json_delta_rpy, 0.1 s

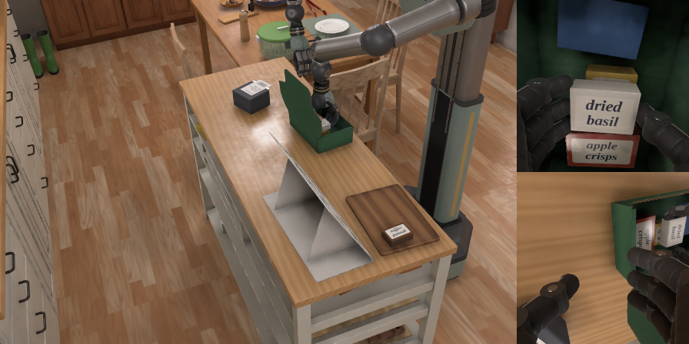R 475 -242 169, 6 38 -92, -4 93 38, 44, tips 0 -31 145, 23 30 147, 0 30 147, -23 30 147. L 491 -27 52, 0 0 -100, 100 7 0, 55, tips 0 37 145, 23 -35 146, 0 -35 146, -23 -35 146. Base. Camera 1268 1581 1259, -23 -74 -63, -93 35 -7

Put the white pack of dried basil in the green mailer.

{"left": {"position": {"x": -0.1, "y": 1.1, "z": -0.1}, "grip": 0.32}}
